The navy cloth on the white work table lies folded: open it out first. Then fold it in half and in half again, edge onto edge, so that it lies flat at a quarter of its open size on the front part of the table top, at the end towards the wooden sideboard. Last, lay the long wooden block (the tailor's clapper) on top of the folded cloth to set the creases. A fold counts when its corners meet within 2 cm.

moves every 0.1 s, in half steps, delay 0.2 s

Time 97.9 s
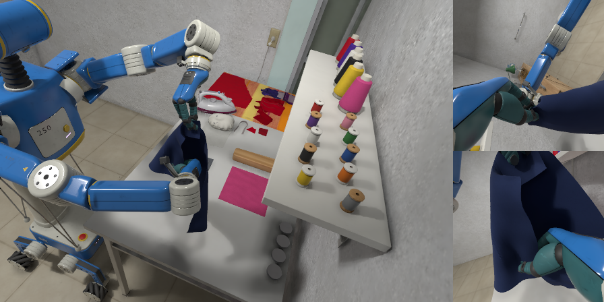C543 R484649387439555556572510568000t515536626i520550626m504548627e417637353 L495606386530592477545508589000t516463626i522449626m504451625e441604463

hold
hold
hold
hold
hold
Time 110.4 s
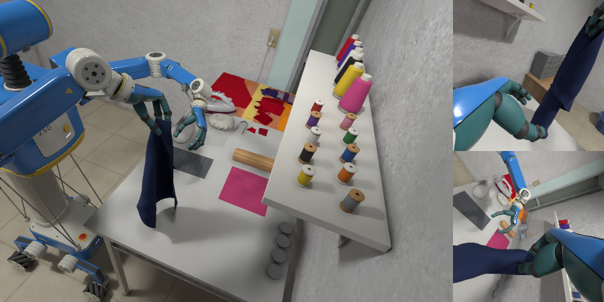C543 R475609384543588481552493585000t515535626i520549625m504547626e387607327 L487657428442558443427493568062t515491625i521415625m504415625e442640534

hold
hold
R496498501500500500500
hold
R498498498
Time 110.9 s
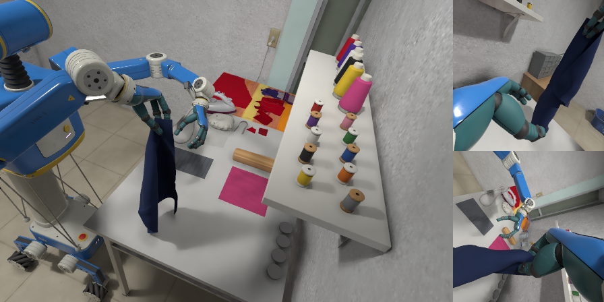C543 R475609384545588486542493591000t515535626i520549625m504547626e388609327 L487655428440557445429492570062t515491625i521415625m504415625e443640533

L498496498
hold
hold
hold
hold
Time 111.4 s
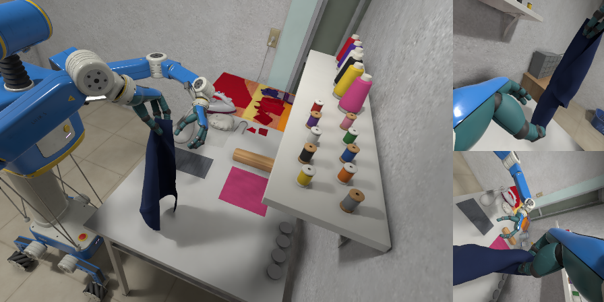C543 R475609384545588486542493591000t515535626i520549625m504547626e388609327 L487655428440557445429492570062t515491625i521415625m504415625e443640532

hold
hold
hold
hold
hold
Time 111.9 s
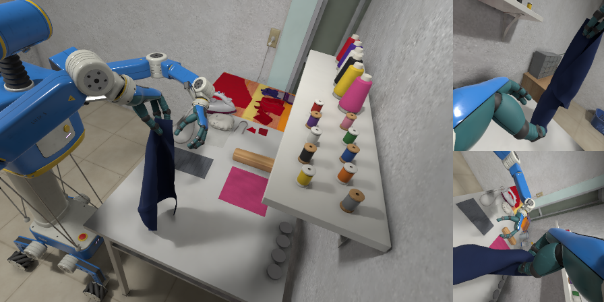C543 R475609384545588486542493591000t515535626i520549625m504547626e388609327 L487655428440557445429492570062t515491625i521415625m504415625e443640532

hold
hold
hold
hold
hold
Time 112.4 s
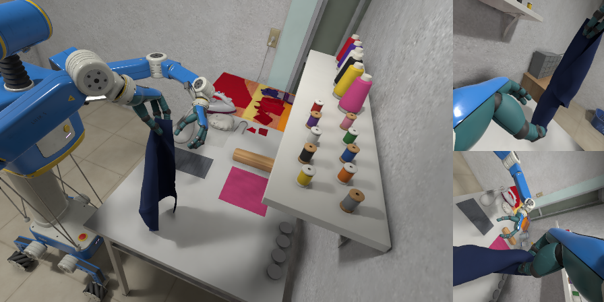C543 R475609384545588486542493591000t515535626i520549625m504547626e388609327 L487655428440557445429492570062t515491625i521415625m504415625e443640532

hold
hold
hold
hold
hold
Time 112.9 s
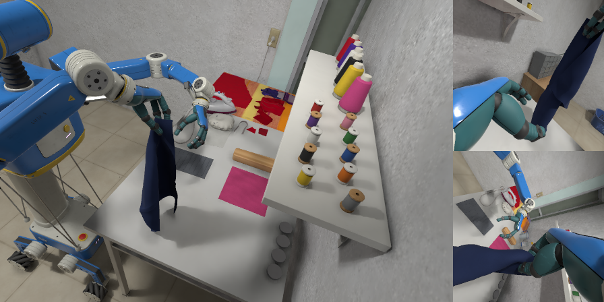C543 R475609384545588486542493591000t515535626i520549625m504547626e388609327 L487655428440557445429492570062t515491625i521415625m504415625e443640532

hold
hold
hold
hold
hold
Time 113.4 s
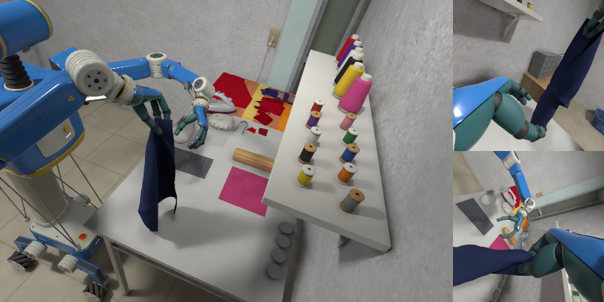C543 R475609384545588486542493591000t515535626i520549625m504547626e388609327 L487655428440557445429492570062t515491625i521415625m504415625e443640532

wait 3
R494498499502486498500 L495496497500502500500
R492498500501474494500 L493494495
R491500498501470494500 L493494493500502500500
R491498498503468493500 L493492493500504500500
R490498500503468493500 L493492493
R490500500503468493500 L493494495500502498500
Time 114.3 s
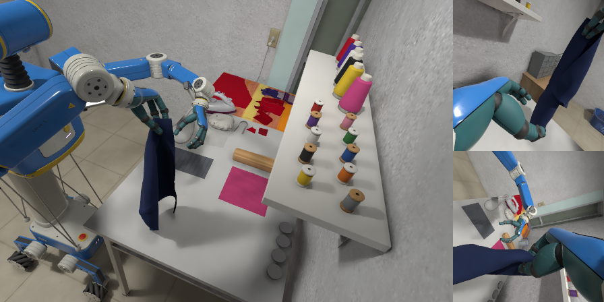C543 R474609385550587494527491596000t515535626i520549625m504547626e389612326 L486655428439557445430492571062t515491625i521415625m504415625e443640532

R490500500503468493500e510516500 L491494496500504498500
R492498500503470493500 L491494496
R492496500501470494500 L493492495500502500500
R490498500501468494500 L493492495500502500500
R490498500503468493500 L493492493500504500500
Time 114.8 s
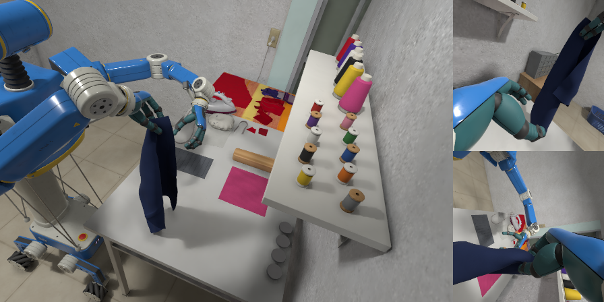C543 R472609385554583512497488599000t515535626i520548625m504547626e391617325 L485654426437557447432493573062t515491625i521415625m504415625e444640531

R490500500503468493500 L493492493
R492498500501470494500 L493494493500502500500
R492498501501470494500 L493494493500504500500
R490498502503468493500 L491494496
R492500500503468493500 L493494495500502500500
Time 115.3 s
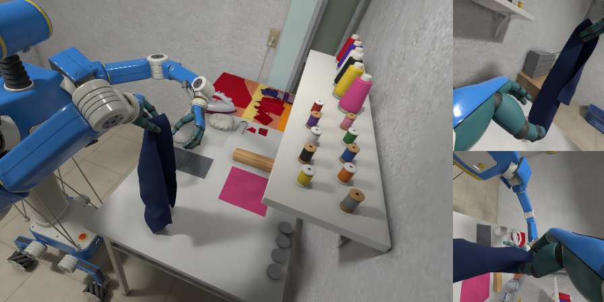C543 R470609386553579529468487594000t514535626i520548625m504547626e396621327 L484653425436557449434493574062t515491625i521415625m504415625e445639530

R494498499501470494500e521498523 L493494495500502500500
R494498501501470494500 L493494495500504500500
R492498501501468494500 L493494495
R490498502503468493500 L493494493500502500500
R492498501503468493500 L493494493500502500500
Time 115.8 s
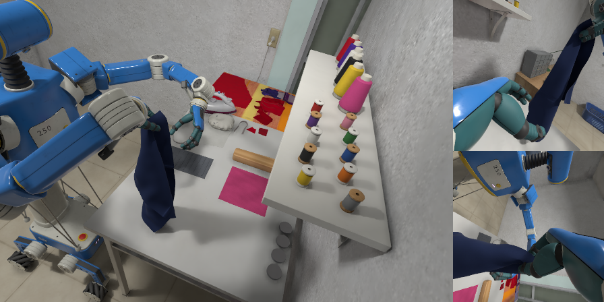C543 R469609386547575545441489580000t514535626i520548625m504547626e401622332 L482652423434557451436493576062t515491625i521415625m504415625e445639528

R494500501501470494500 L491494494500504500500
R494500503501470494500 L493492493
R493500503501470494500t503523492 L493492495500502500500
R494498501501482496500
R496498499500494498500 L496496499
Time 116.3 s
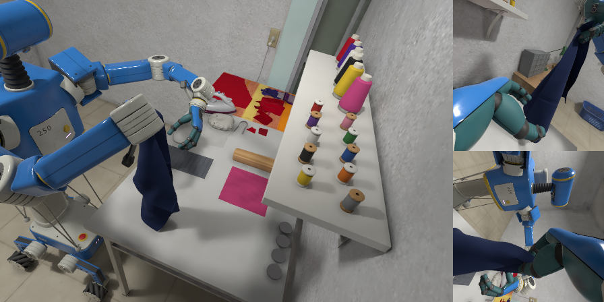C543 R467609387537572558422491561000t514534626i520547625m504547626e407622340 L481651422433557452438492578062t515491625i521415625m504415625e446639527

R496498499
hold
hold
hold
hold
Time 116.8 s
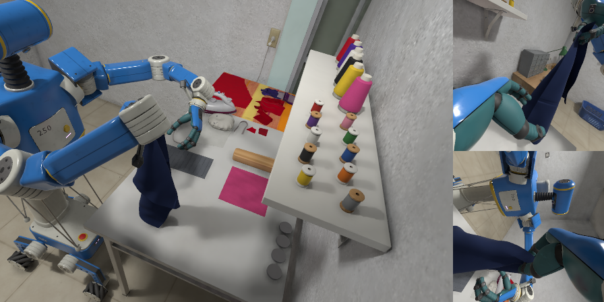C543 R467610387532571563415493552000t514534626i520547625m504547626e409621343 L480651421433557453438492578062t515491625i521415625m504415625e446639527

hold
hold
hold
hold
hold
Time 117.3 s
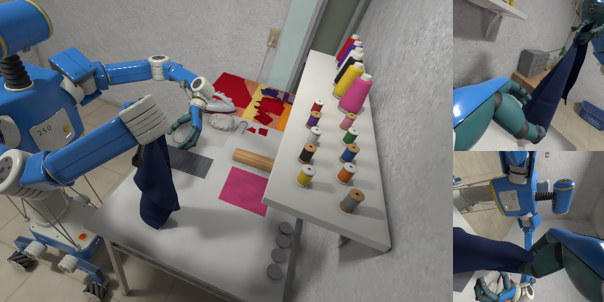C543 R467610388532571562415493552000t514534626i520547625m504547626e409621343 L480651421433557453438492578062t515491625i521415625m504415625e446639527

hold
hold
hold
hold
hold
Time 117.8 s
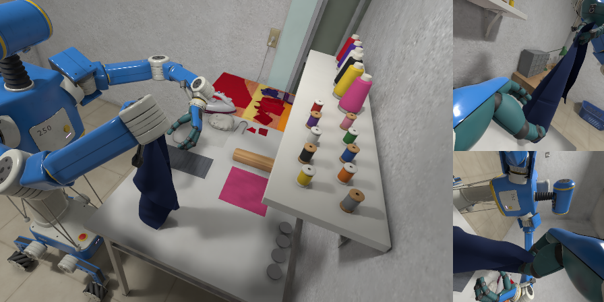C543 R467610387532571562415493552000t514534626i520547625m504547626e409621343 L480651421433557453438492578062t515491625i521415625m504415625e446639527

hold
hold
hold
hold
hold
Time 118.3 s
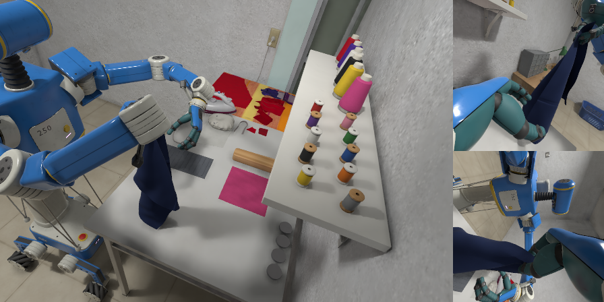C543 R467610387532571562415493552000t514534626i520547625m504547626e409621343 L480651421433557453438492578062t515491625i521415625m504415625e446639527

hold
hold
L480494500499486496500t500489500i500511500m500510500
L461490499499472494500t500496500i500502500m500501500
L451488501501466494500t500497500i500503500m500504500
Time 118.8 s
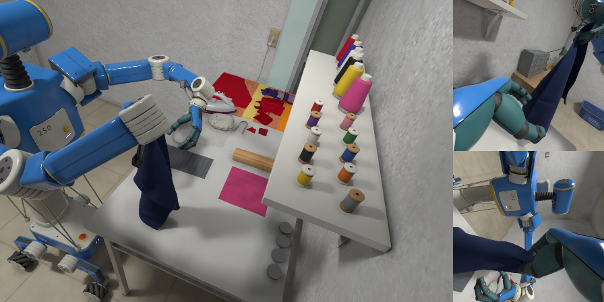C543 R467610387532571562415493552000t514534626i520547625m504547626e409621343 L480651421434557452437493578061t515491625i521415626m504415625e446639527

L453488501499466496500t500497500i500505500m500505500
L455492498499466496500i500505500m500505500
L457494496499466496500i500505500m500505500e459444530
R498498498 L456492494499466496500m500501500e461442522
L454492492499468496500t500493499i500506499m500503499
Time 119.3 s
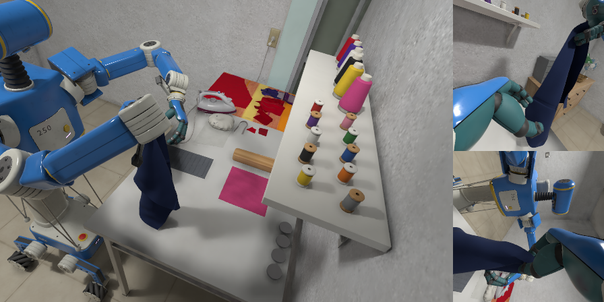C543 R467609388532571562415493552000t514534626i520547625m504547626e409621343 L471649421452560435418496557046t515484625i521423626m504423625e436630540

L455492486501468496500t500498500i500501500m500501500
L459492479501466496500t500495499i500504499m500503499
L463494466500466498500t500501500i500498500m500500501
L467492453500468500500m500499500
L469492445500468500500
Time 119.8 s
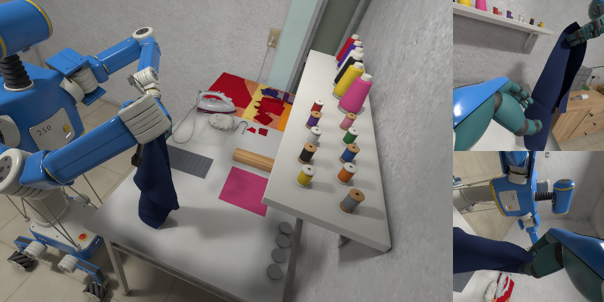C543 R467609388532571562415493552000t514534626i520547625m504547626e409621343 L459648417479561424404500527037t515479624i521428625m504427625e429618543

L471490440500466500500e558480410
L466490439500466500500t500501500e555474394
L465490442502470498500e544470390
L477492464502482498500e525482426
L492496489500492500500
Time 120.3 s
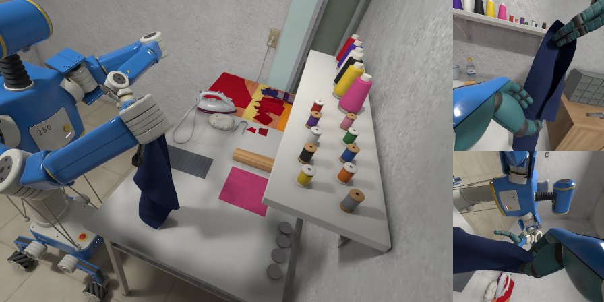C543 R467609388532571562415493552000t514534626i520547625m504547626e409621343 L452646402502561421400500497040t515480624i521426625m504425625e442614523

L498498502
hold
hold
hold
hold
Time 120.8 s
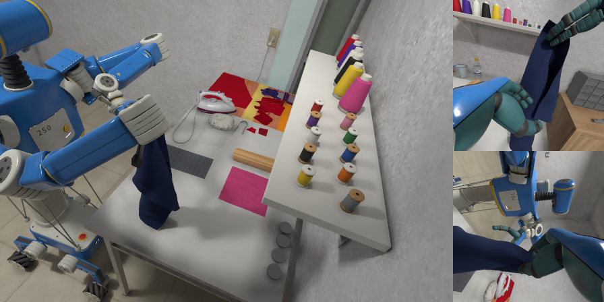C543 R467609387532571562415493552000t514534626i520547625m504547626e409621343 L450646399507561421400500491040t515481624i521426625m504425625e445612513

hold
hold
hold
hold
hold
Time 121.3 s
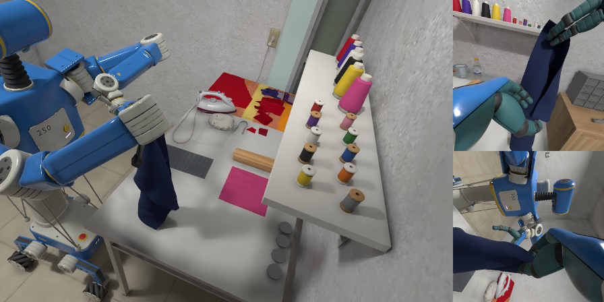C543 R467609387532571563415493552000t514534626i520547625m504547626e409621343 L450646399507561421400500491040t515481624i521426625m504425625e445612513

hold
hold
hold
hold
hold
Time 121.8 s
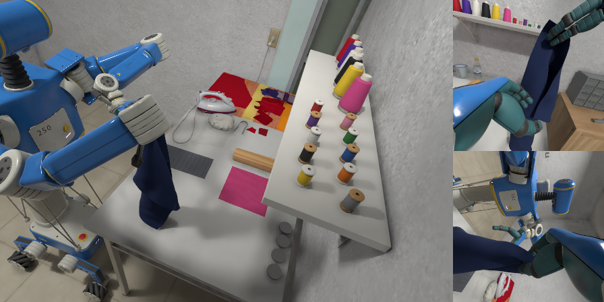C543 R467609387532571563415493552000t514534626i520547625m504547626e409621343 L450646399507561421400500491040t515481624i521426625m504425625e445612513

hold
hold
hold
hold
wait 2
L508502490
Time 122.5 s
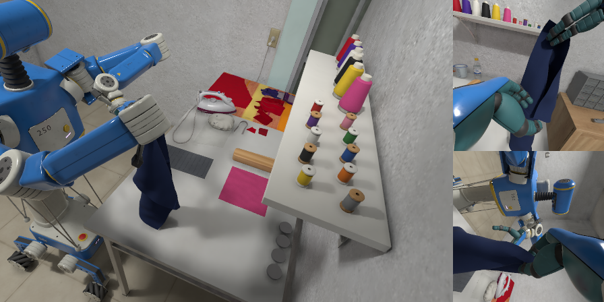C543 R467609387532571563415493552000t514534626i520547625m504547626e409621343 L450646399507561421400500491040t515481624i521426625m504425625e445612513

L521506480
L522512476
L515516473
L507516470
L502514467
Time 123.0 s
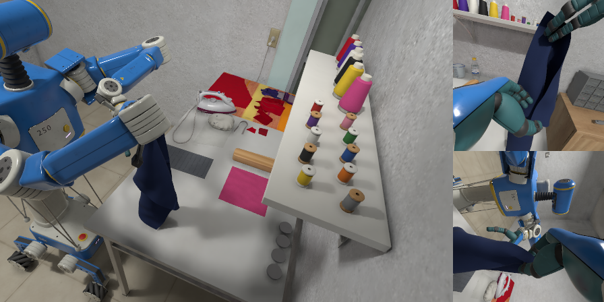C543 R467609387532571562415493552000t514534626i520547625m504547626e409621343 L454648395507562422400500491040t515481624i521426625m504425625e447613510

L498516468
L496516470e510508466
L497508482e504500479
hold
hold
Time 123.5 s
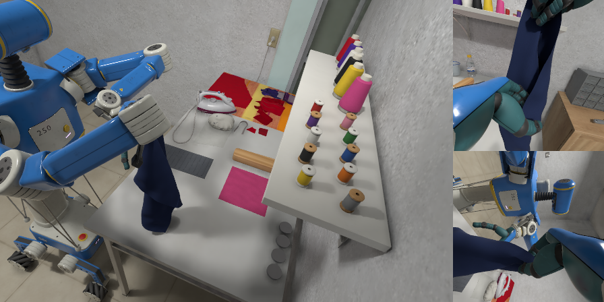C543 R467610387532571563415493552000t514534626i520547625m504547626e409621343 L455653386507562422400500491040t515481624i521426625m504425625e450616501

hold
L498498502
hold
L498498502
hold
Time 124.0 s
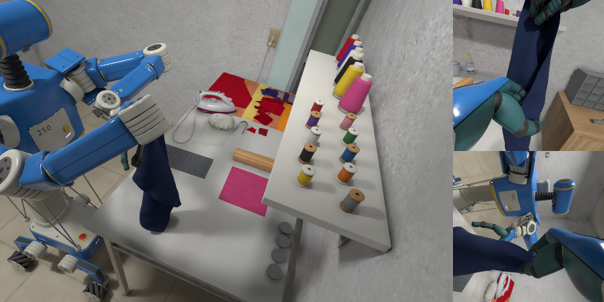C543 R467609387532571563415493552000t514534626i520547625m504547626e409621343 L455653386507561421400500491040t515481624i521426625m504425625e450616500

hold
hold
hold
hold
hold
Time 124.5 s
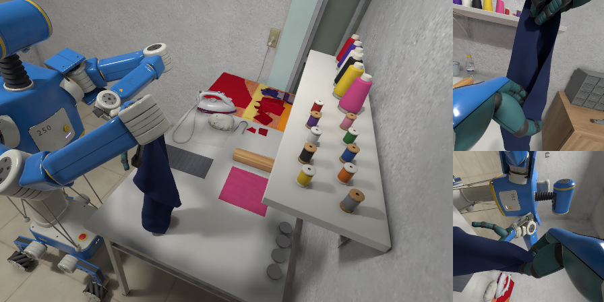C543 R467609387532571563415493552000t514534626i520547625m504547626e409621343 L455653386507561421400500491040t515481624i521426625m504425625e450616500

hold
hold
hold
hold
hold
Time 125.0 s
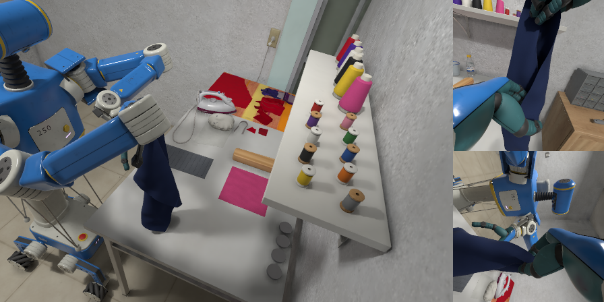C543 R467609387532571563415493552000t514534626i520547625m504547626e409621343 L455653386507561421400500491040t515481624i521426625m504425625e450616500

hold
hold
hold
hold
hold
Lt500498500i500502500m500502500
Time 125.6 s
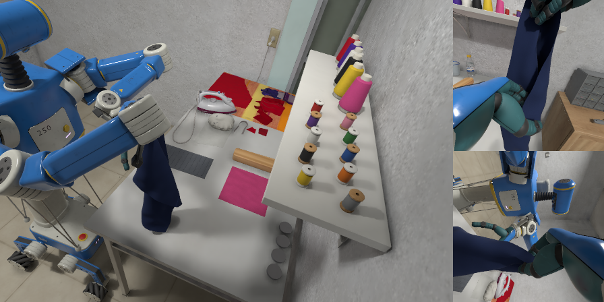C543 R467609387532571563415493552000t514534626i520547625m504547626e409621343 L455653386507561421400500491040t515481624i521426625m504425625e450616500

Lt500495500i500504500m500505500
Li500504500
Lt500496500i500504500m500505500
Lt500496500i500504500m500505500
Li500504500
Lt500496500i500504500m500505500
Lt500496500i500504500m500505500
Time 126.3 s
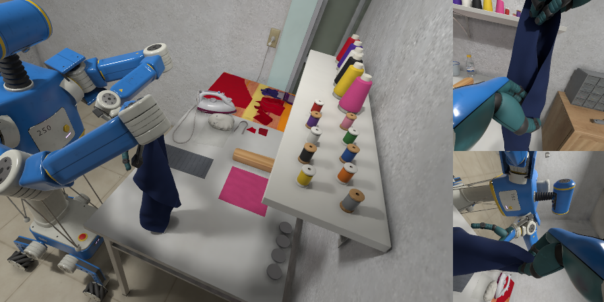C543 R467609387532571563415493552000t514534626i520547625m504547626e409621343 L455653386507561421400500491029t515475624i521431625m504432625e450616500

Lt500496500i500504500
Lt500496500i500504500m500505500
Lt500496500i500504500m500505500
Lt500496500i500504500m500505500
Lt500496500i500504500m500505500
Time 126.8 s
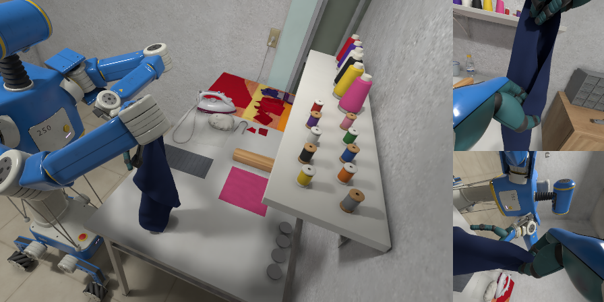C543 R467609387532571563415493552000t514534626i520547625m504547626e409621343 L455653386507561421400500491017t515470624i521437625m504438625e450616500

Lt500496500i500504500m500505500
Lt500496500i500505500m500505500
Lt500496500i500505500m500505500
Lt500496500i500505500m500505500
Lt500496500i500505500m500505500
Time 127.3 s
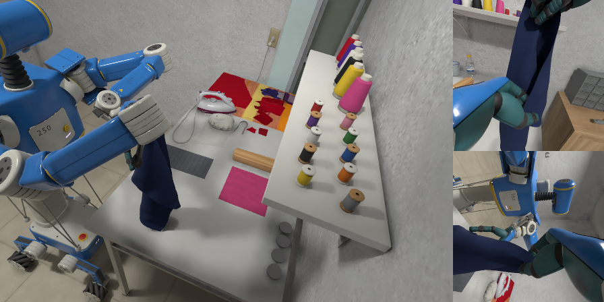C543 R467609387532571563415493552000t514534626i520547625m504547626e409621343 L455653386507561421400500491005t516464624i521443625m504446625e450616500

Lt500495500i500505500m500505500
Lt500494500i500506499
Lt500494499i500503499m500503499
Lt500488496i499508497m501505497
Lt501482493i498511495m501507496
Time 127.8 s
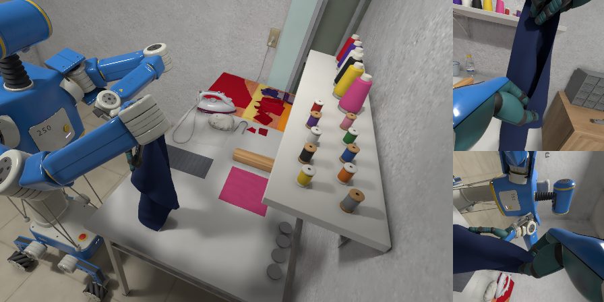C543 R467609387532571563415493552000t514534626i520547625m504547626e409621343 L455653386507561421400500491000t516463626i522448626m504450627e450616500

Lt501478492i498513495m501507496
hold
hold
hold
Lm500506497
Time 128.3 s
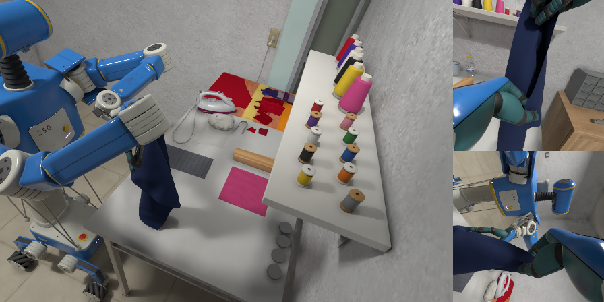C543 R467609387532571563415493552000t514534626i520547625m504547626e409621343 L455653386507561421400500491000t516463626i520450625m505453625e450616500

hold
hold
hold
hold
hold
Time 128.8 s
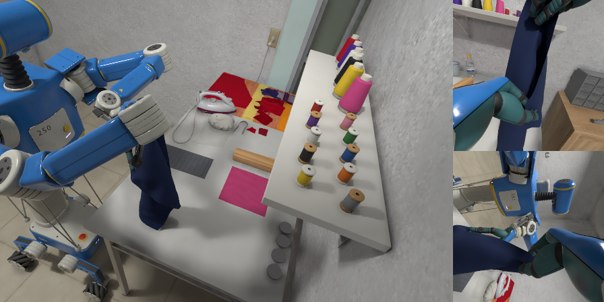C543 R467609387532571563415493552000t514534626i520547625m504547626e409621343 L455653386507561421400500491000t515463626i520450625m504453625e450616500

hold
R491496498498516502500 L493496507502502500500
R486496492497530505500e473508452 L490494512504504501500
R484498489497536507500 L488490514506504501500
R482498489497536507500 L488488514506504499500
R484498491497536507500 L490490514506504499500
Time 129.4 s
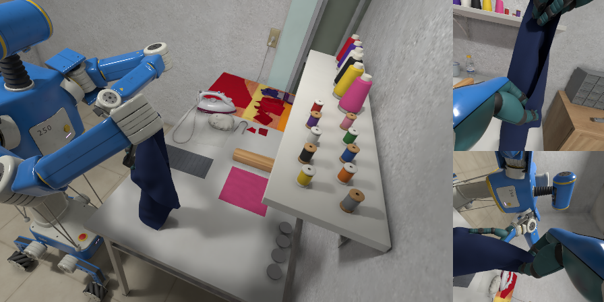C543 R466609387538573558421492561000t514534626i520547625m504547626e405622338 L454653388506563422400500492000t515463626i520450626m504453625e450616502

R486498492497536507500 L491492516506504501500
R487498494497536507500 L491490518506504501500
R485498495497536507500e461494467 L491488518506504501500
R483496495497534507500 L489490516506504501500
R484496493497536507500 L491492516506504501500
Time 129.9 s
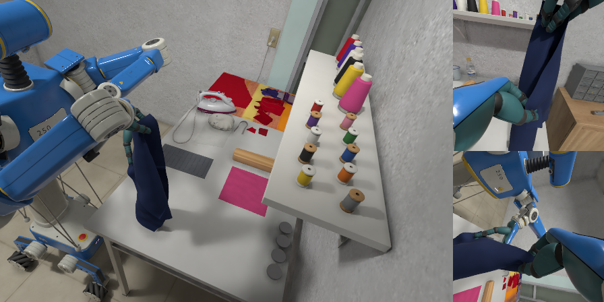C543 R463610383549576542444490583000t514534626i520548625m504547626e395624326 L452651391504567426400500495000t515462626i520450626m504453625e448613506

R484500493497536507500 L491492516504504501500
R485500495497536507500 L493492516504504499500
R485498495497534507500 L493492516506504499500
R485498495495534505500 L490492514506504501500
R485498495495536505500e465478488 L488490514506504501500
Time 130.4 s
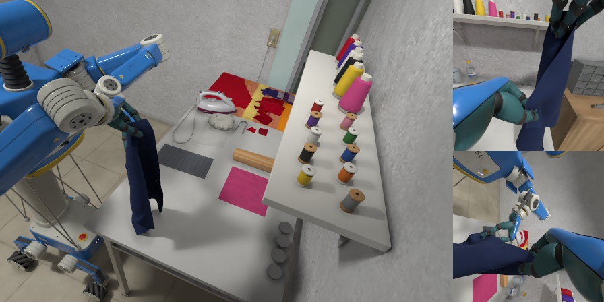C543 R460611380555581520479490597000t515535626i520548625m504547626e384622319 L450649396500571429400500499000t515462626i520450626m504453625e446611510

R483498497497536507500e466476490 L491486516506504501500
R481498497501536508500e466480490 L491484518508504499500
R479500496503536507500 L489484518512504498500
R477500494505534507500 L489482518514506497500
R476500492507534507500 L489476516514506497500
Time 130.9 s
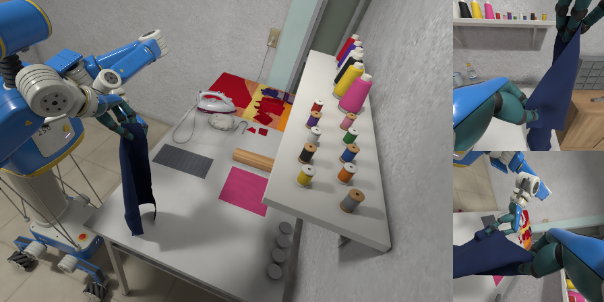C543 R456611378553585500513492599000t515535626i520548625m504547626e375616316 L448647400498575434400500503000t515462626i520450626m504453625e444608513

R474500493508536509500 L487474519516504497500
R473498495508536509500 L488474521516504497500e483476505
R473498497507536507500 L488476521516506497500e483478507
R473500497505534507500 L489476518516506497500
R473500497506534509500 L489476518516506497500
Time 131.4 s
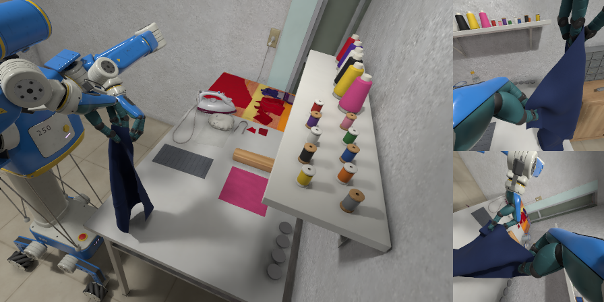C543 R449612376544589489546488588000t515535626i520548625m504547626e366613313 L445642405497583445400502508000t515462626i520450626m504453625e440603515

R475500497508536509500 L491476518514504497500
R475500497508536509500 L491476516513504495500
R473498497507534507500 L489476516515506495500
R473500497505534507500 L487476517516506497500
R475500497506536509500e489482506 L488476521516504497500
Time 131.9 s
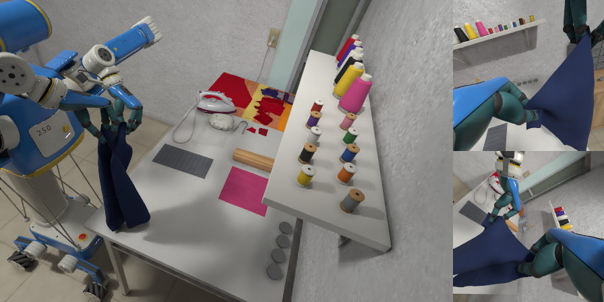C543 R442613374533593482573487567000t516535626i520549625m504547626e360609313 L443637410498590457401504513000t515462626i520450626m504453625e436598516

R475500497508536509500 L488474521514504497500
R473502497507536507500 L485474517514506497500
R473502497507534507500 L486472515515506495500
R473502497509534504500 L490472514515504495500
R473502497513534502500 L490472512515504493500
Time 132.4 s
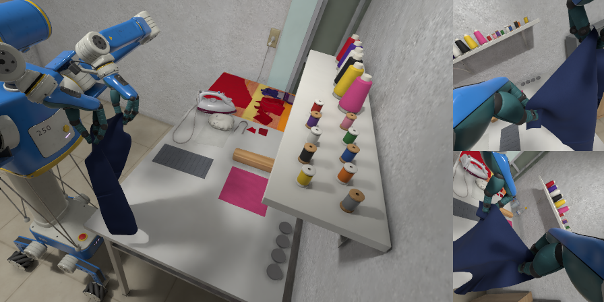C543 R435614372519596480592490539000t516535626i520549625m504547626e356606315 L440631415499595470402504519000t515462626i520450626m504453625e434595516

R471504499514534499500 L490472510513504493500
R471502499514534499500 L488470510513504493500
R472502501514534499500 L488468510515504493500
R472502501514534499500 L488468510515504493500
R471502499514534499500 L490468510513502493500e486480488
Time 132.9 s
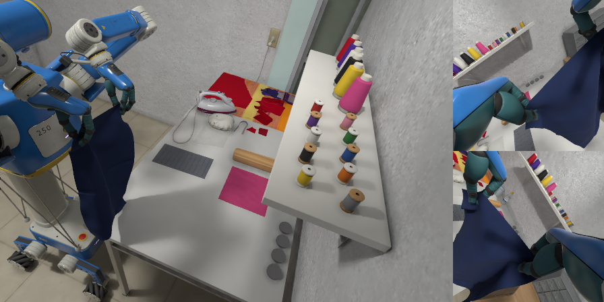C543 R428615372513598486599488507000t516535626i520549625m504547626e353604315 L438624418503599483403507524000t515462626i520449626m504453625e431590514

R471500499514534499500 L490470510513504493500e484480491
R473500499512532500500 L490472512513504493500
R482498499508518500500 L494484509509502496500
hold
L501498504
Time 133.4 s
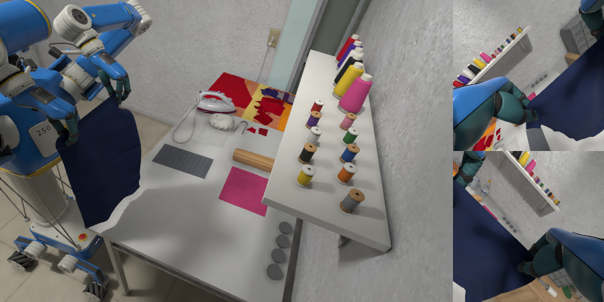C543 R422616372511599495597488477000t517536625i520550625m504547626e350603315 L436617421509599495404510528000t515462626i521449626m504453625e427585511

R500498502
hold
hold
hold
hold
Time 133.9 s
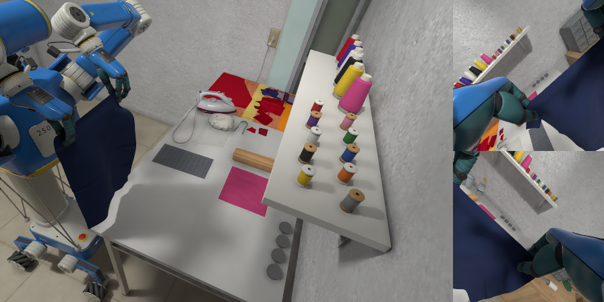C543 R420616372510599497595489472000t518536625i520550625m504546626e349603315 L436615421510600498405510529000t515462626i521449626m504453625e427585510

hold
hold
hold
hold
hold
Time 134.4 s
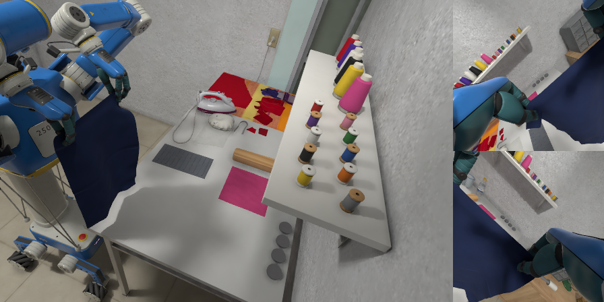C543 R420616372510599497595489472000t518536625i520550625m504546626e349603315 L435615421510600498405510529000t515462626i521449626m504453625e427585510

hold
hold
hold
hold
hold
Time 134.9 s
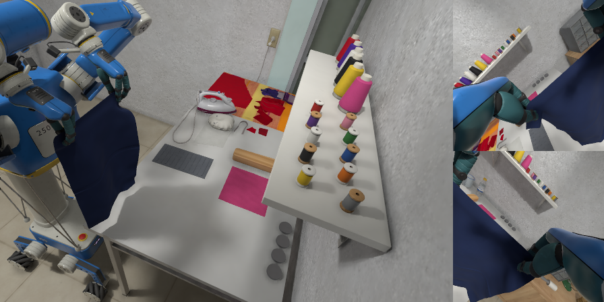C543 R420616372510599497595489472000t518536625i520550625m504546626e349603315 L435615421510600498405510529000t515462626i521449626m504453625e427585510

hold
hold
hold
R487510507485502505500 L487512505509498496500
R478522512469504510500 L476524504519496494500
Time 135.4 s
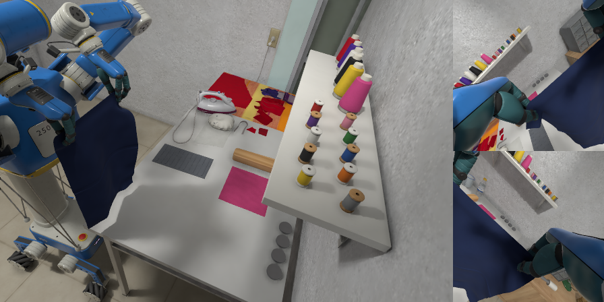C543 R420616372510599497595489472000t518536625i520550625m504546626e349603315 L435615421510600498405510529000t515462626i521449626m504453625e427585510

R484532511467502510500 L480534500521498494500
R501540506473502509500e531486514 L495540497517498495500
R528552497485502507500 L525552491512498498500
R551560492495502505500 L548560485
R565566490 L561566480
